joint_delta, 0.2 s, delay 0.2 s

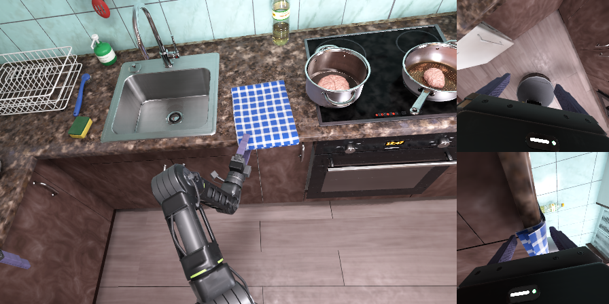R joints 10 66 -40 109 37 -78 104, 462 -647 854, 46 -89 0, 0 0 100, 82. L joints -31 21 -21 85 -13 80 13, 518 165 1101, 0 0 -100, 0 -100 0, 110. Torso joints 562. Camera -45 -251 1826, 46 -28 -84, -69 -71 -15

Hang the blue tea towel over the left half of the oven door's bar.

R456519463533531485539480
